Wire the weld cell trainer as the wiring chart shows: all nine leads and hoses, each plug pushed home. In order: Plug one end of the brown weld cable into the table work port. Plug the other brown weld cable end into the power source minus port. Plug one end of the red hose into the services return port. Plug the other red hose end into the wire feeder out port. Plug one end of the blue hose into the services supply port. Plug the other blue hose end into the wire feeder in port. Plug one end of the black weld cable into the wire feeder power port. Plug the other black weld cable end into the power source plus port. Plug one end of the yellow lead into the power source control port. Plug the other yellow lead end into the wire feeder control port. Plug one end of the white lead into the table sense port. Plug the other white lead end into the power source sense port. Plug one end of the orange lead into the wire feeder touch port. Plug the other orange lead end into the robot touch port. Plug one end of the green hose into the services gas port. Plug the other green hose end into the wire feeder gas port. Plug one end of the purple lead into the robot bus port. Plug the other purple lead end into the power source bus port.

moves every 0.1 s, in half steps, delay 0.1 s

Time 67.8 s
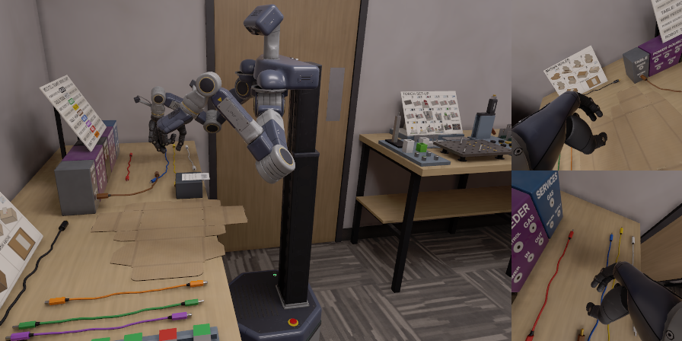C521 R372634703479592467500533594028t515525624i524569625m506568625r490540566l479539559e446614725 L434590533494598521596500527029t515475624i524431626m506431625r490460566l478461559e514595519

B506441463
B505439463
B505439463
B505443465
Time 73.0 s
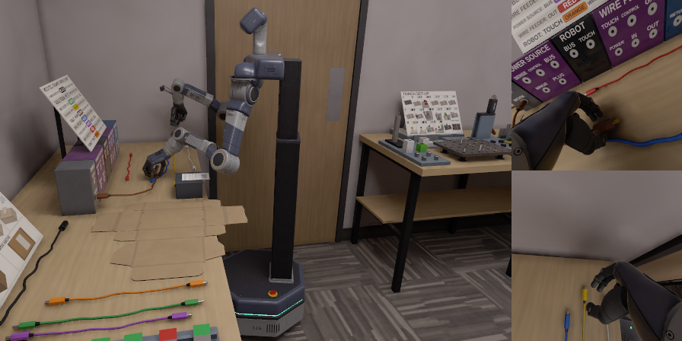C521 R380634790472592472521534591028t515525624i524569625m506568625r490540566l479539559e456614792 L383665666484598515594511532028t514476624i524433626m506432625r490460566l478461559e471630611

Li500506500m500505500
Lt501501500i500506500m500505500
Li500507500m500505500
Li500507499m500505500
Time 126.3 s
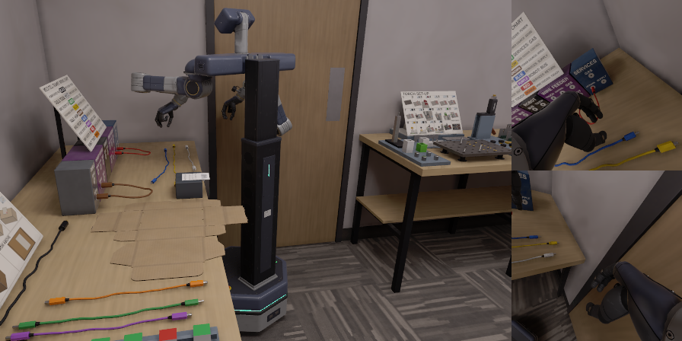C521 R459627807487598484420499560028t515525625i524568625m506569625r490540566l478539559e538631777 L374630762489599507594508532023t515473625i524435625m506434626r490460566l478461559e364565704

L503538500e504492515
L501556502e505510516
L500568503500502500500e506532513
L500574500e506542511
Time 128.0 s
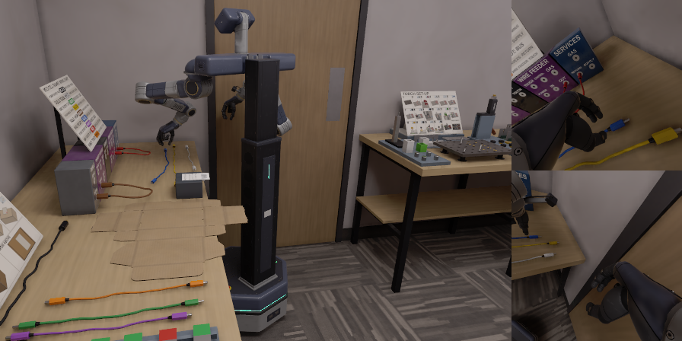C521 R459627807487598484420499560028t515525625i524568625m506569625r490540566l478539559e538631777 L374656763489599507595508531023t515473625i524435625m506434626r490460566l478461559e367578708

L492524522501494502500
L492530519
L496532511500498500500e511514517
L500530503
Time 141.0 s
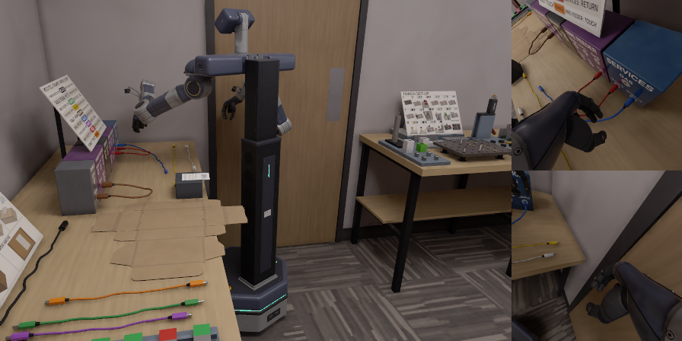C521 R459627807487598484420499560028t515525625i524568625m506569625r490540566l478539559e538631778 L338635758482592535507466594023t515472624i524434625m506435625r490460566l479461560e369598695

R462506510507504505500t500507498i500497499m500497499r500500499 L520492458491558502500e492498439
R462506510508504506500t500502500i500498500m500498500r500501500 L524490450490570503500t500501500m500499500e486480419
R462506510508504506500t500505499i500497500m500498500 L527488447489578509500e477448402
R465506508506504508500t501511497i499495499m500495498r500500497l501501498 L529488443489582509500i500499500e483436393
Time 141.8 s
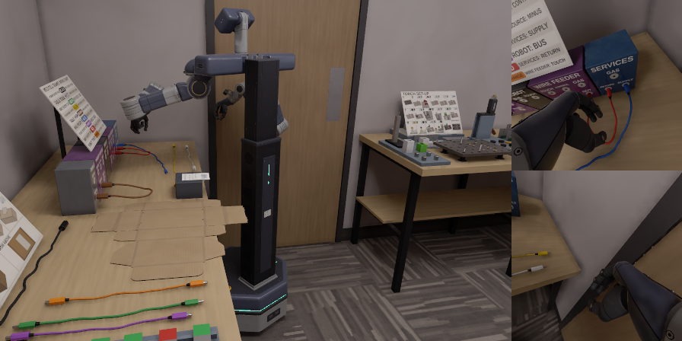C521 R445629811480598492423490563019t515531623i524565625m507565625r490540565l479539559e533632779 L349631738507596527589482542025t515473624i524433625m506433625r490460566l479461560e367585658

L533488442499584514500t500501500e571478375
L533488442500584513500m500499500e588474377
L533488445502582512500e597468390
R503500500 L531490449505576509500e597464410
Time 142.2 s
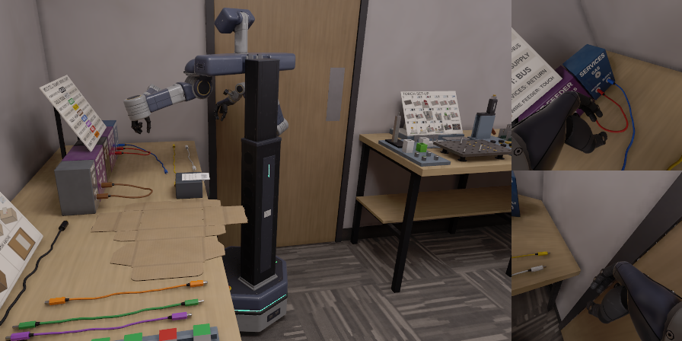C521 R445629811480598492423489563023t515528624i524566625m506566625r490540566l479539560e533632779 L357629725512598519598492479027t515474624i524432625m506432625r490460566l479461560e382580630

L523492458506562508500e582466436
L516492469505546506500
L509496482503526503500
hold
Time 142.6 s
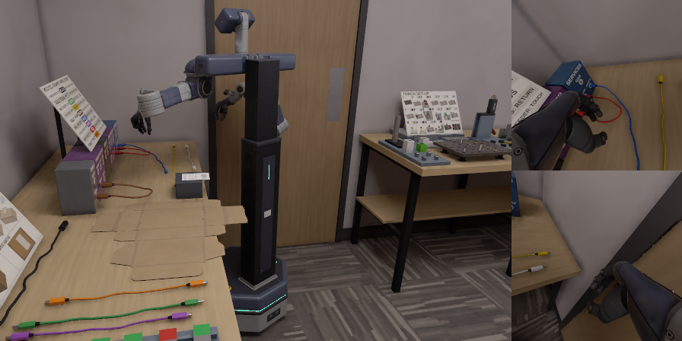C521 R446629811480598492423489563023t515528624i524566625m506566625r490540566l479539560e533632779 L362627716513598516577500437028t515475624i524432625m506431625r490460566l479461560e400572616

L500498500
hold
hold
hold
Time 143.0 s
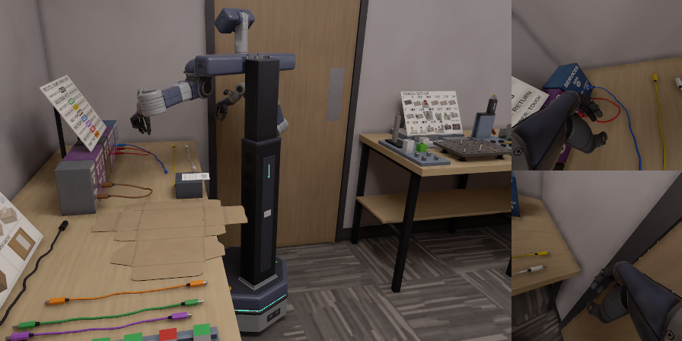C521 R445629812480598492423489563023t515528624i524566625m506566625r490540566l479539560e533632779 L362627715514598516575500434028t515475624i524432625m506431625r490460566l479461560e401572615

R504500499
R506500501
hold
hold
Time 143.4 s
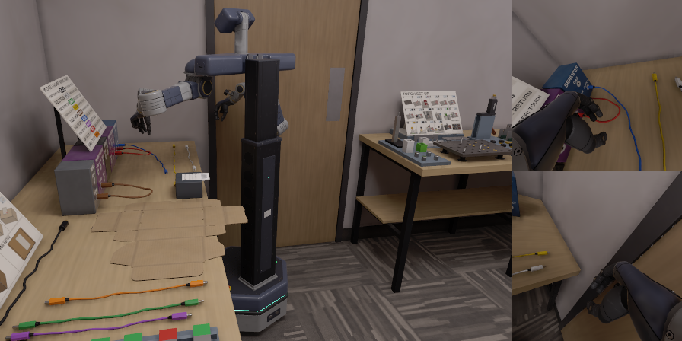C521 R446630812480598492423489563023t515528624i524566625m506566625r490540566l479539560e533632778 L362627715514598516575500434028t515475624i524432625m506431625r490460566l479461560e401572615

hold
B500500501
B498502508
B496504518
B495506528
B493508537
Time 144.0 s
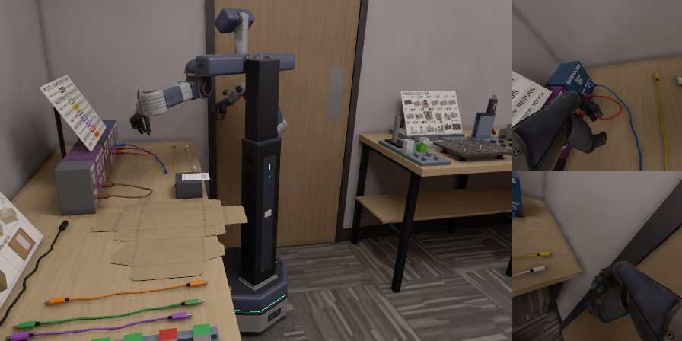C521 R443630810480598491422489561023t515528624i524566625m506566625r490540566l479539560e531632778 L362627711513598516577500436028t515475624i524432625m506431625r490460566l479461560e403572612

B491509546
B489510553
B488512560
B487513566
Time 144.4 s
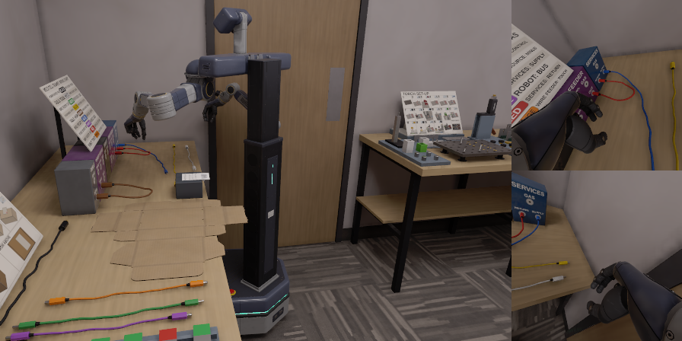C521 R429630797481598488414489550023t515528624i524566625m506566625r490540566l479539560e520632778 L362627688511598518585500447028t515475624i524432625m506431625r490460566l479461560e416572596

B486514571
B485515575
B484515578
B484515579
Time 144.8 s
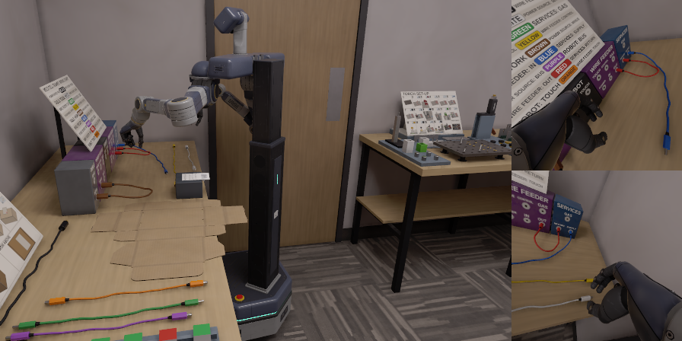C521 R410630774484598485405489530023t515528624i524566625m506566625r490540566l479539560e503632775 L368627653507598520594500466028t515475624i524432625m506431625r490460566l479461560e441572574

B484516580
B484516579
B484515577
B485514574
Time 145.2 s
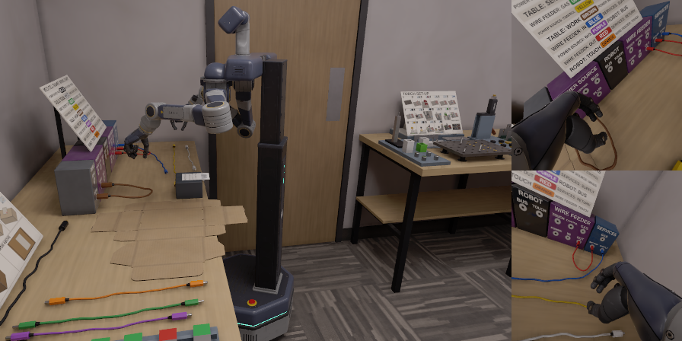C521 R396630743488598481401489506023t515528624i524566625m506566625r490540566l479539560e486632766 L384627615502598521600500490028t515475624i524432625m506431625r490460566l479461560e474572557

B486514570
B487513564
B488511558
B490510551
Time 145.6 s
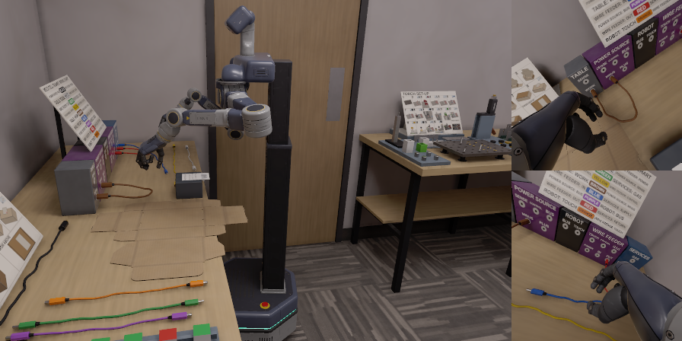C521 R390629713493598479402489485023t515528624i524566625m506566625r490540566l479539560e472632756 L406627586497598521599500512028t515475624i524432625m506431625r490460566l479461560e506572549

B492509543
B493507534
B495505525
B497503515
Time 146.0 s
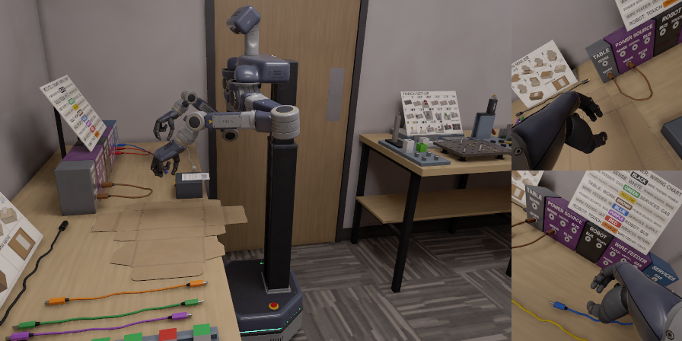C521 R389630694496598479405489472023t515528624i524566625m506566625r490540566l479539560e465632748 L422627571495598520597500525028t515475624i524432625m506431625r490460566l479461560e527572547

hold
hold
hold
hold
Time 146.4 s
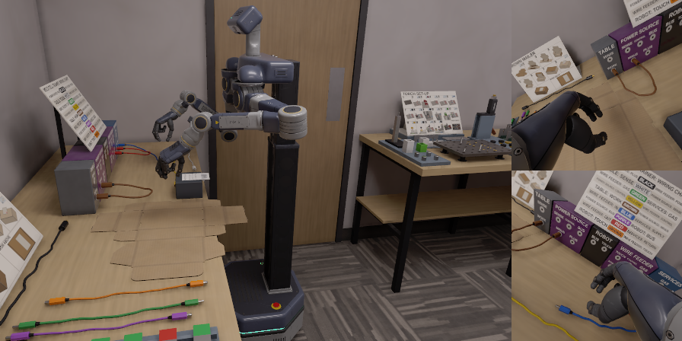C521 R389630691496598478405489469023t515528624i524566625m506566625r490540566l479539560e464632746 L426627568494598520596500528028t515475624i524432625m506431625r490460566l479461560e531572547

hold
hold
R502518501
R503540499
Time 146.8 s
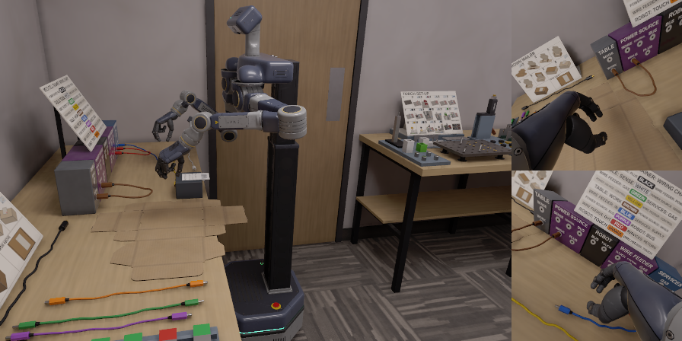C521 R389630691496598478405489469023t515528624i524566625m506566625r490540566l479539560e464632746 L426627568494598520596500528028t515475624i524432625m506431625r490460566l479461560e531572547

R505558497500498500500
R506568496e562518447
R503570492e550500495
R502570494499498502500e530482550
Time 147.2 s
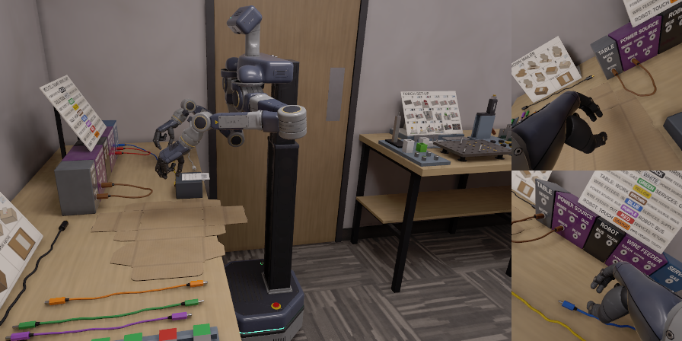C521 R390642690497598478406490468023t515528624i524566625m506566625r490540566l479539560e476637736 L426627568494598520596500528028t515475624i524432625m506431625r490460566l479461560e531572547

R505558497e516476566
R506540500e503476554
R504522499500500500500e496482537
R503512499e494488523
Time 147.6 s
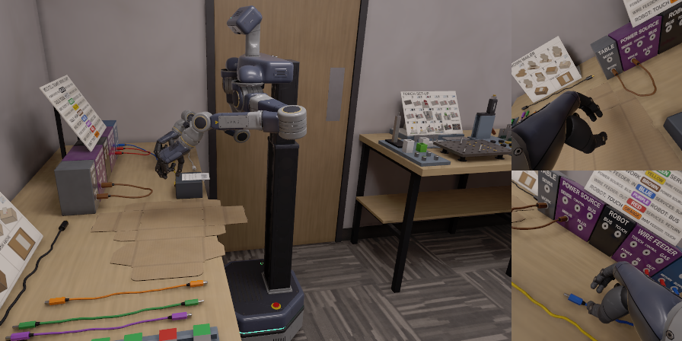C521 R390654689496598478406489467023t515528624i524566625m506566625r490540566l479539560e480632747 L426627568494598520596500528028t515475624i524432625m506431625r490460566l479461560e531572547

Re494490519
hold
hold
hold
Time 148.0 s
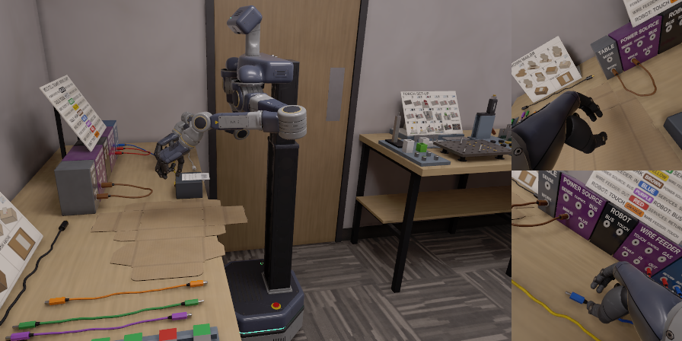C521 R390656688496598479406489467023t515528624i524566625m506566625r490540566l479539560e479630751 L426627568494598520596500528028t515475624i524432625m506431625r490460566l479461560e531572547

hold
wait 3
R503508491500502500500e492494512
R506516483500506500500e488492517
R508524482500508500500e491492514
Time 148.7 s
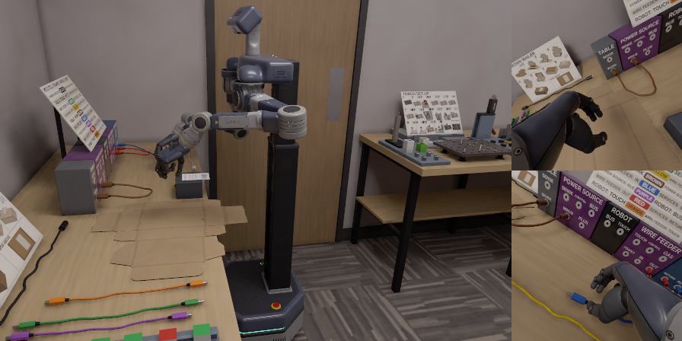C521 R390657687496598479406489469023t515528624i524566625m506566625r490540566l479539560e478630752 L426627568494598520596500528028t515475624i524432625m506431625r490460566l479461560e531572547

R508530482500508500500e492494512
R506532489e490490518
R503530497e488486523
R502524501e489486520
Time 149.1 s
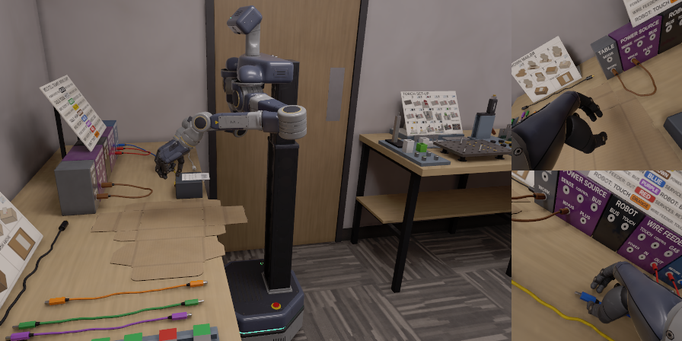C521 R391664684495598479404489473023t515528624i524566625m506566625r490540566l479539560e476628755 L426627568494598520596500528028t515475624i524432625m506431625r490460566l479461560e531572547

R501518503t500503500i500496500m500495500e491490516
R504510501t500504500i500495500e491492514
Ri500495500m500494500e490492511
Rt500503501i500495500m500494500
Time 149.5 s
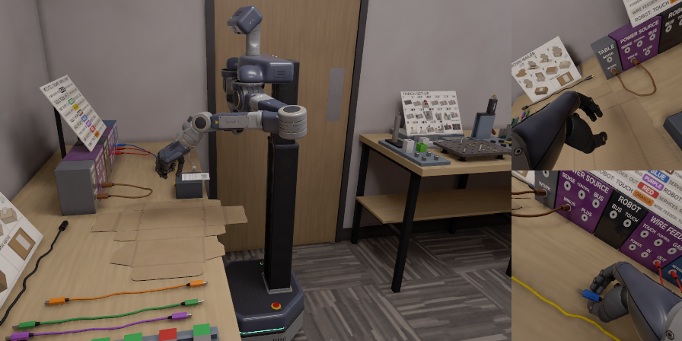C521 R392666684495598479404489473016t515530624i524562625m506561626r490540566l479539560e473626759 L426627568494598520596500528028t515475624i524432625m506431625r490460566l479461560e531572547

Rt500503501i500495500m500494500
Rt500499500i500495500m500499499
R499506502i500495500
Rt500502499i500498500m500498499
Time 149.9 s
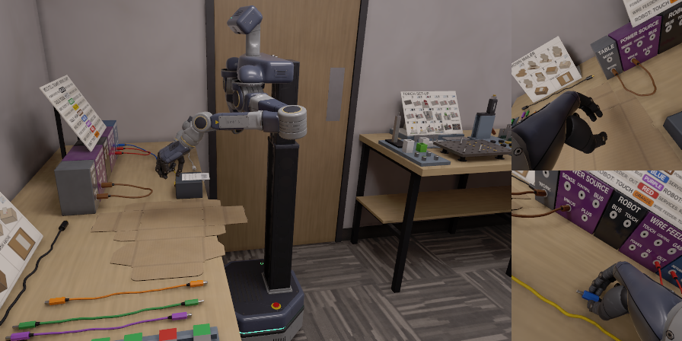C521 R392666684495598479404489473012t515530625i524556626m506558626r490540566l479539560e472625760 L426627568494598520596500528028t515475624i524432625m506431625r490460566l479461560e531572547

Rt501511498i499497499m500494499r500500499l500500499
Rt502519495i498494497m500491497r500500497l500500497
Rt502524493i498491496m499489495l501500497
Rt502522493r500500497e496496505
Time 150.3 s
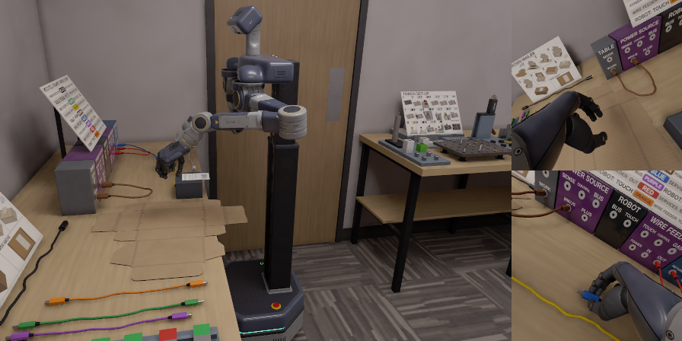C521 R392666684495598479404489473010t515532624i524556625m507557626r490540564l479539558e472625760 L426627568494598520596500528028t515475624i524432625m506431625r490460566l479461560e531572547

Rr500500497l501501497e491492508
Rm499488494
R499502502r500500497l500500498
R501492504500502500500r500500497l500500498
